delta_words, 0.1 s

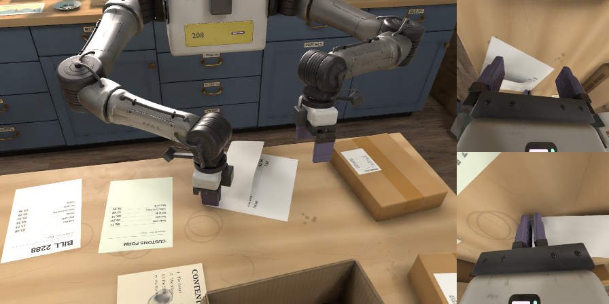R -30 630 609, 1 100 0, 22 0 98, 7. L 198 529 679, 2 99 -14, 18 -14 -97, 94. Base. Camera 1503, 1 63 78, 100 -1 0

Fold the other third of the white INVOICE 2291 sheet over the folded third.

R left 16 down 4 away 28 cw 21 open 1 L left 6 down 2 near 22 tipaway 5 tipleft 1 B500500500
